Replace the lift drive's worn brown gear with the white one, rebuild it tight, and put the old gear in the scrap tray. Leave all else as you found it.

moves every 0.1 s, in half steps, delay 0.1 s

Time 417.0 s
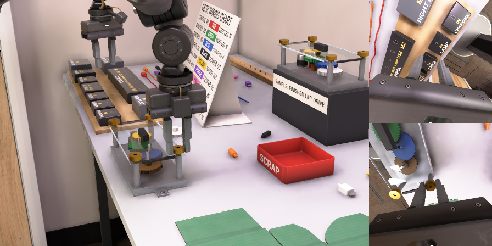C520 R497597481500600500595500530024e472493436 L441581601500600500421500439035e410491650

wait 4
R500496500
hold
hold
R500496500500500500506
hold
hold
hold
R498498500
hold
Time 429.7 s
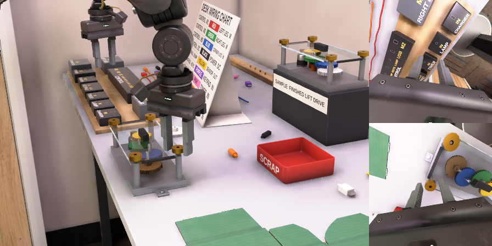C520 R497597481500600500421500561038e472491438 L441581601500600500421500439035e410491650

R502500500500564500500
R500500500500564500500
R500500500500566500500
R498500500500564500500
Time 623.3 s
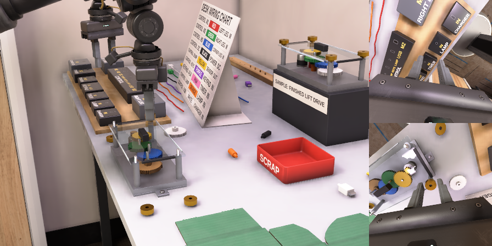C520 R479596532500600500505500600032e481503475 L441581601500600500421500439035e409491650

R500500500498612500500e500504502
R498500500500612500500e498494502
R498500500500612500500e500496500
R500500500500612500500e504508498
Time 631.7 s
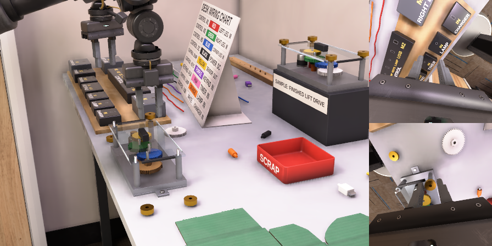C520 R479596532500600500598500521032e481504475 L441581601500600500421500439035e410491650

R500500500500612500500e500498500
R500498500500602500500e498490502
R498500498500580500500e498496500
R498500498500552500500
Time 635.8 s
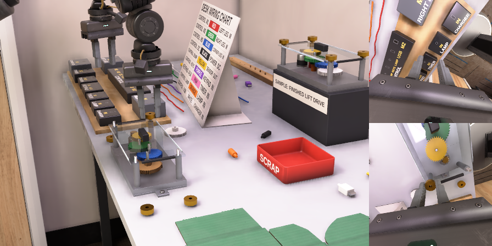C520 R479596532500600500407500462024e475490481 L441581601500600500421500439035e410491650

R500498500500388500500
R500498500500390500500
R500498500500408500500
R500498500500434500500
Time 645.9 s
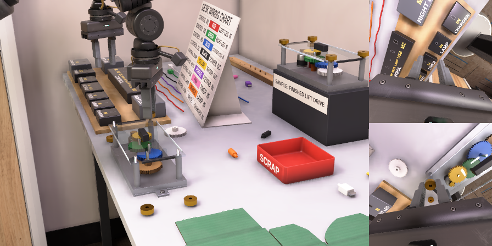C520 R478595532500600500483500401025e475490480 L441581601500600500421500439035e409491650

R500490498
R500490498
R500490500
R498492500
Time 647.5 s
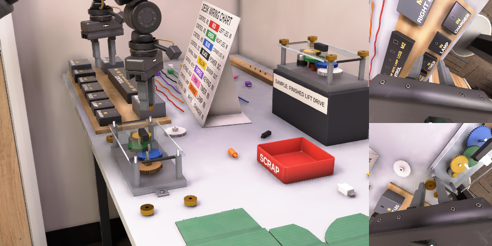C520 R477592536500600500465500406025e474489482 L441581601500600500421500439035e409491650

R488500525500534500500
R490502525500534500500
R490500525500534500500
R490498525500534500500
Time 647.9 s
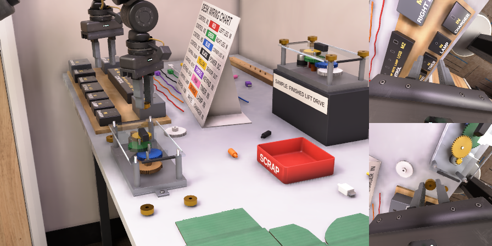C520 R474592541500600500443500418025e474491486 L441581601500600500421500439035e409491650

R490502523500532498500
R490508521500532500500
R491518517500534500500
R495526512500534500500
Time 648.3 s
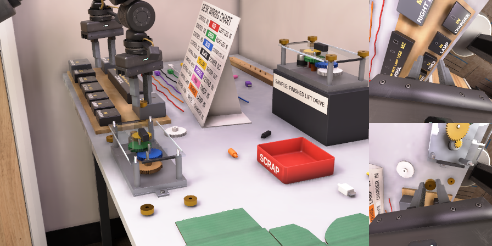C520 R472594546500600500423500436025e474494491 L441581601500600500421500439035e409491650

R495530512502534500500
R495528512502534500500e503522516
R495528512500534500500
R495530512500530498500
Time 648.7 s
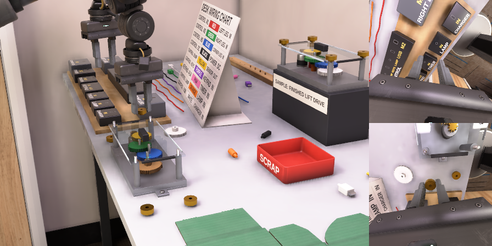C520 R471599548500600500411500454025e475498494 L441581601500600500421500439035e409491650

R495544508500520500500
R498556502500510500500
R500552500
R500540500
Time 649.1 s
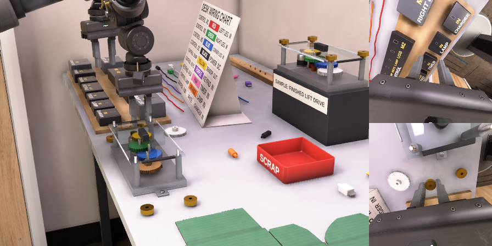C520 R471609549500600500406500466025e476505497 L441581601500600500421500439035e409491650

R498522500
hold
hold
hold
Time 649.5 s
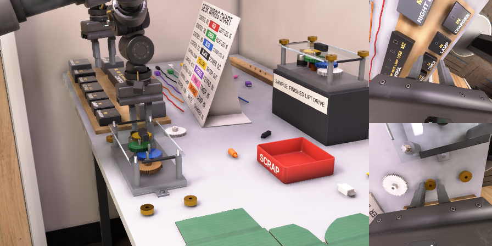C520 R471613549500600500406500466025e477509498 L441581601500600500421500439035e409491650

hold
R500502500
R500504500
R500506500
R500506500
R500506500
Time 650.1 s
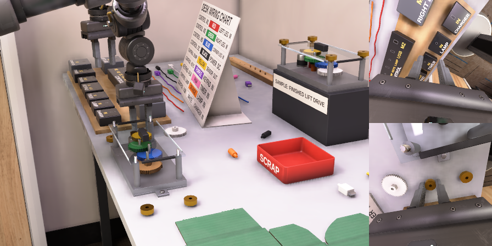C520 R471614549500600500406500465025e477510498 L441581601500600500421500439035e409491650

R500506500
R500506500
R500506500
R500500500
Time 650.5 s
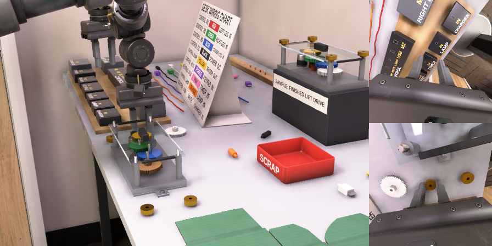C520 R471615550500600500406500465025e477511498 L441581601500600500421500439035e409491650

hold
hold
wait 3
R500500500500500500515
R500500498500500500511
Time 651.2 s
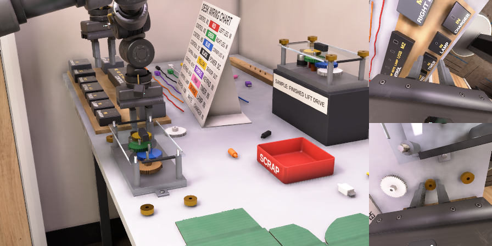C520 R471615550500600500406500465025e477511498 L441581601500600500421500439035e409491650

hold
hold
R500498500
R500486500
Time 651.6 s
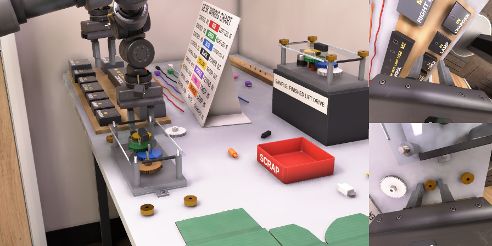C520 R471615549500600500406500465036e477511498 L441581601500600500421500439035e409491650

R500472500
R500452498
R500438496
R501430492
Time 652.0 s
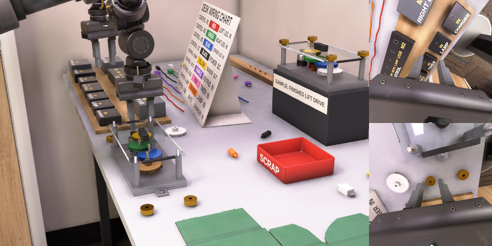C520 R471608549500600500406500465036e477507497 L441581601500600500421500439035e409491650

R503430488
R505432482
R506444475
R505464459
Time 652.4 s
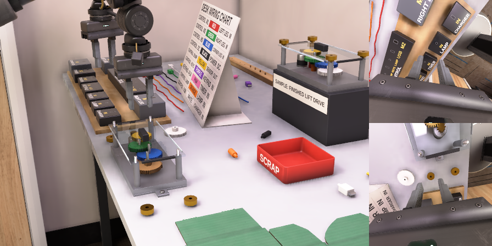C520 R472594546500600500406500466036e475497492 L441581601500600500421500439035e409491650

R505484441
R506494427
R508496425e505488433
R508496427e503488434
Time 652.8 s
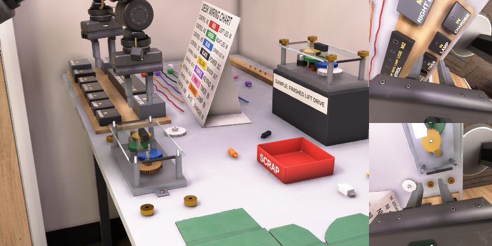C520 R473590532500600500406500465036e476492477 L441581601500600500421500439035e409491650

R508496429e503492434
R508496429e501494432
R508496427
R508496427
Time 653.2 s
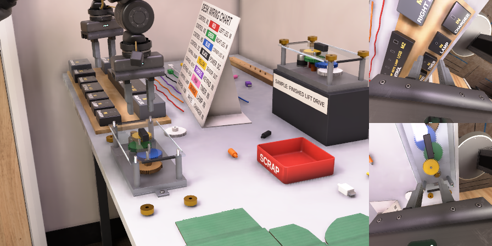C520 R475589519500600500406500465036e476491466 L441581601500600500421500439035e409491650

R506498427
R509512435
R514530445
R511540467
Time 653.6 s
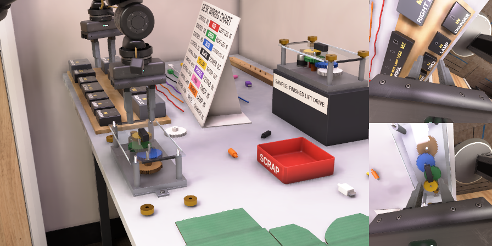C520 R476591505500600501406500465036e476492452 L441581601500600500421500439035e409491650

R505538490
R500524500
hold
hold
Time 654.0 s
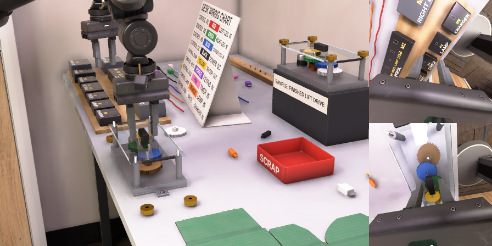C520 R478597503500600500406500465036e477497449 L441581601500600500421500439035e409491650

hold
hold
hold
R500500500500500500492
hold
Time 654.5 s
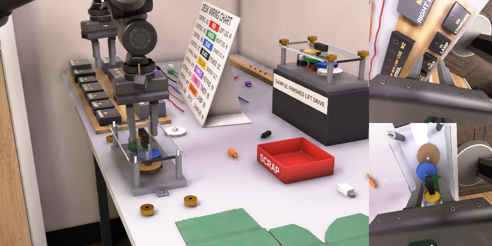C520 R477597503500600500406500465036e477497449 L441581601500600500421500439035e409491650

hold
R500500500500500500492
hold
R500500500500500500492
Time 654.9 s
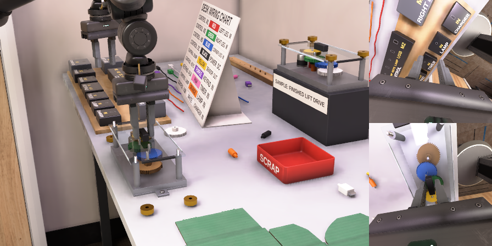C520 R477597502500600500406500465020e477497449 L441581601500600500421500439035e409491650

hold
R500500500500500500494
hold
hold
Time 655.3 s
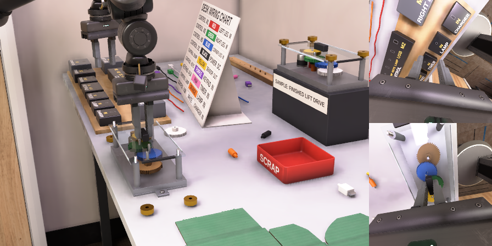C520 R477597502500600500406500465014e477497449 L441581601500600500421500439035e409491650

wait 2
R500498500
R500496500
R500492500
R500490500
R500488500
R500488500
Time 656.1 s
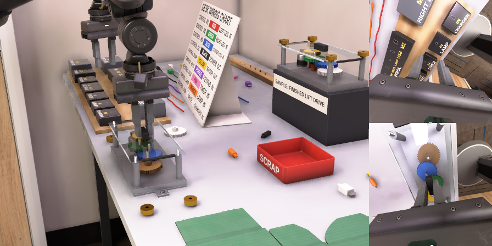C520 R478596502500600500406500465013e477497449 L441581601500600500421500439035e409491650

R500488500
R500488500
R498486500
R498486500e494484500
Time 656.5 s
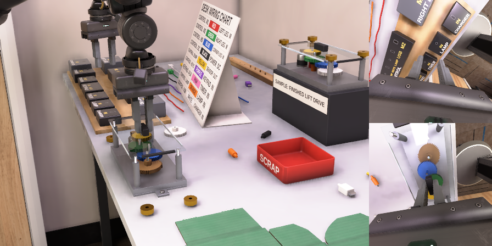C520 R478593502500600500406500465013e476495448 L441581601500600500421500439035e409491650

R500488498
R500488498
R500488500
R500490502
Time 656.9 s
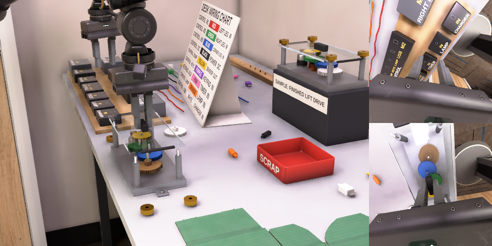C520 R478591502500600500406500465013e475492448 L441581601500600500421500439035e409491650

R500494500
hold
hold
hold
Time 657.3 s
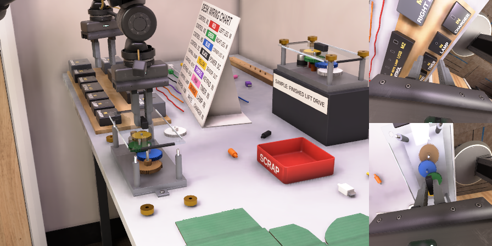C520 R478590502500600500406500465013e475492448 L441581601500600500421500439035e409491650

R502488502
R508478501
R524478494
R541486487
R551494482
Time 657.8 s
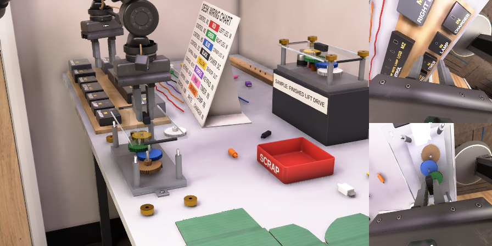C520 R480587502500600500406500465013e474490447 L441581601500600500421500439035e409491650

R552498478
R553500480
R553502482
R553502482
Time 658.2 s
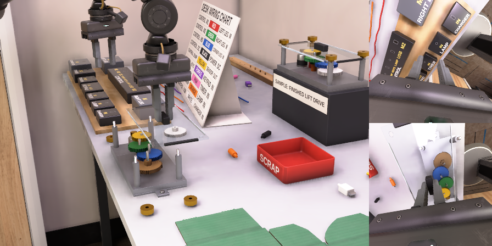C520 R491586498499600500406500465013e474492444 L441581601500600500421500439035e409491650

R555502482
R555502480e508520495
R553502480e508520497
R553500482
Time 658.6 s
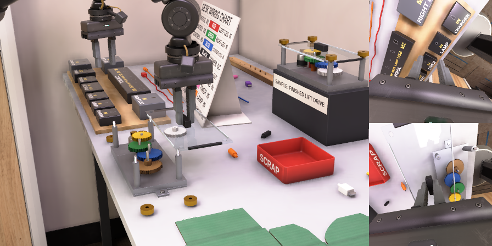C520 R502587494499600500406500465013e475494443 L441581601500600500421500439035e409491650

R553500482
R549504484
R543512487
R529528490
